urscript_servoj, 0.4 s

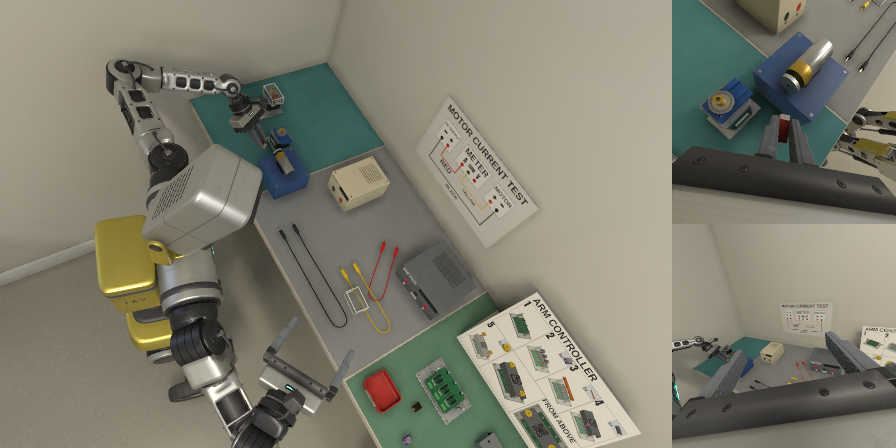R joints 35 60 54 127 -63 90 7, 262 -307 1364, 74 67 -7, 68 -73 11, 110. L joints 86 108 -99 109 -60 53 -59, 343 431 968, 42 -44 -79, -72 -69 0, 15. Torso joints 443. Base. Camera 71 -427 2164, 32 37 -87, 93 -29 22
servoj([0.6047, 1.0559, 0.9480, 2.2231, -1.1073, 1.5761, 0.1220]) # right
rq_move(0) # right
servoj([1.4933, 1.8893, -1.7284, 1.9103, -1.0547, 0.9318, -1.0331]) # left
rq_move(221) # left
set_torso([0.443])
set_base([0.000, 0.000, 0.0000])

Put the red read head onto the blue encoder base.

servoj([1.5208, 1.6799, -1.7051, 1.6065, -0.9034, 1.2594, -1.4595]) # left
rq_move(236) # left
set_base([0.000, 0.000, -0.0003])
